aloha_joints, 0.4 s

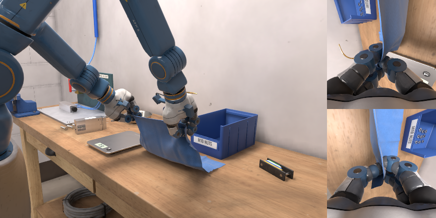R joints 44 15 -24 121 67 15 -86, 265 -570 149, 39 -21 -90, 62 -66 42, 0, tips 0 -7 111, 16 7 114, -16 7 113. L joints -72 78 -29 80 -57 -12 80, 425 -401 147, 43 -61 -66, -48 46 -74, 0, tips 0 0 114, 22 -1 116, -22 1 115. Torso joints 288. Camera -481 -541 385, 97 4 -23, 4 -100 0
[-1.253, 1.368, -0.508, 1.391, -0.993, -0.215, 1.388, 0.00, 0.000, 0.000, 0.114, 0.022, -0.001, 0.116, -0.022, 0.001, 0.115, 0.777, 0.267, -0.412, 2.104, 1.176, 0.269, -1.505, 0.00, 0.000, -0.007, 0.111, 0.016, 0.007, 0.114, -0.016, 0.007, 0.113, 0.288]

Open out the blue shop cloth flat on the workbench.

[-1.230, 1.348, -0.419, 1.507, -1.052, -0.161, 1.393, 0.00, 0.000, -0.011, 0.105, 0.015, 0.008, 0.110, -0.015, 0.007, 0.111, 0.892, 0.324, -0.363, 2.259, 1.874, 0.310, -2.274, 0.00, 0.000, -0.002, 0.108, 0.015, 0.003, 0.111, -0.015, 0.002, 0.110, 0.287]
